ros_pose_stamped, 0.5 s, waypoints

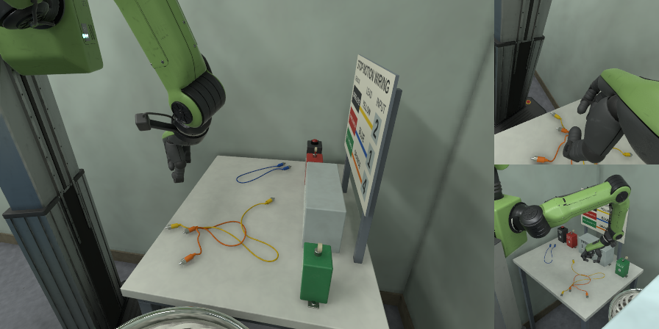R 343 -286 1128, -15 3 -99, -29 95 7, 13, tips 17 27 106, 18 65 107, 6 43 73, -10 40 65. Base. Camera 448 -808 1406, 9 89 -45, 99 -11 -2
pose: {position: {x: 0.3433, y: -0.2859, z: 1.1279}, orientation: {x: 0.150, y: -0.986, z: -0.025, w: 0.071}}
gripper: {position: 0.0125}
thumb: {thumb_x: 0.0169, thumb_y: 0.0267, thumb_z: 0.1058}
index: {index_x: 0.0175, index_y: 0.0652, index_z: 0.1072}
middle: {middle_x: 0.0061, middle_y: 0.0433, middle_z: 0.0733}
ring: {ring_x: -0.0101, ring_y: 0.0404, ring_z: 0.0649}
base: {forward: 0.0000, left: 0.0000, turn_left: 0.000}

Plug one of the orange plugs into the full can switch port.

pose: {position: {x: 0.3459, y: -0.2693, z: 1.1190}, orientation: {x: 0.239, y: -0.970, z: 0.009, w: 0.038}}
gripper: {position: 0.0144}
thumb: {thumb_x: 0.0171, thumb_y: 0.0259, thumb_z: 0.1066}
index: {index_x: 0.0167, index_y: 0.0679, index_z: 0.1080}
middle: {middle_x: 0.0061, middle_y: 0.0434, middle_z: 0.0738}
ring: {ring_x: -0.0098, ring_y: 0.0397, ring_z: 0.0655}
